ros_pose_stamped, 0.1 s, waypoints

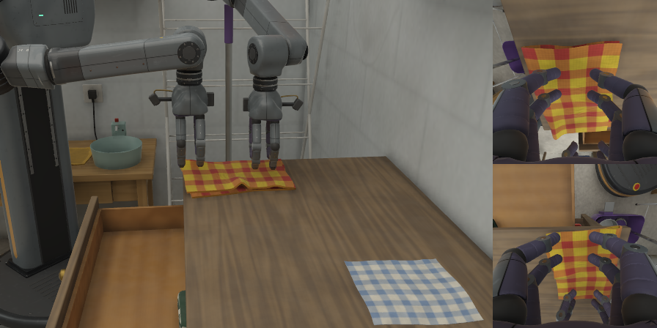R 639 -16 856, -1 -1 -100, -71 70 0, 48, tips 22 -34 176, 22 34 176, -22 34 176, -22 -34 176. L 750 132 833, 0 0 -100, 66 -75 0, 49, tips 22 34 176, 22 -34 176, -22 -35 176, -22 34 176. Camera 1467 -866 1314, -57 73 -38, 79 62 1
right_pose: {position: {x: 0.6385, y: -0.0158, z: 0.8563}, orientation: {x: 0.387, y: -0.922, z: 0.003, w: 0.007}}
right_gripper: {position: 0.0485}
right_thumb: {thumb_x: 0.0221, thumb_y: -0.0338, thumb_z: 0.1759}
right_index: {index_x: 0.0221, index_y: 0.0339, index_z: 0.1760}
right_middle: {middle_x: -0.0221, middle_y: 0.0339, middle_z: 0.1760}
right_ring: {ring_x: -0.0221, ring_y: -0.0341, ring_z: 0.1756}
left_pose: {position: {x: 0.7498, y: 0.1319, z: 0.8328}, orientation: {x: 0.936, y: 0.353, z: -0.001, w: 0.001}}
left_gripper: {position: 0.0490}
left_thumb: {thumb_x: 0.0219, thumb_y: 0.0342, thumb_z: 0.1761}
left_index: {index_x: 0.0221, index_y: -0.0339, index_z: 0.1759}
left_middle: {middle_x: -0.0221, middle_y: -0.0349, middle_z: 0.1762}
left_ring: {ring_x: -0.0221, ring_y: 0.0336, ring_z: 0.1757}

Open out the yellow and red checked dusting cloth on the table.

right_pose: {position: {x: 0.6637, y: -0.0016, z: 0.8384}, orientation: {x: 0.387, y: -0.922, z: 0.000, w: 0.002}}
right_gripper: {position: 0.0490}
right_thumb: {thumb_x: 0.0221, thumb_y: -0.0340, thumb_z: 0.1759}
right_index: {index_x: 0.0221, index_y: 0.0344, index_z: 0.1754}
right_middle: {middle_x: -0.0221, middle_y: 0.0344, middle_z: 0.1754}
right_ring: {ring_x: -0.0221, ring_y: -0.0343, ring_z: 0.1754}
left_pose: {position: {x: 0.7923, y: 0.1291, z: 0.8369}, orientation: {x: 0.923, y: 0.385, z: 0.000, w: -0.002}}
left_gripper: {position: 0.0494}
left_thumb: {thumb_x: 0.0219, thumb_y: 0.0336, thumb_z: 0.1753}
left_index: {index_x: 0.0221, index_y: -0.0340, index_z: 0.1762}
left_middle: {middle_x: -0.0221, middle_y: -0.0347, middle_z: 0.1764}
left_ring: {ring_x: -0.0221, ring_y: 0.0334, ring_z: 0.1756}
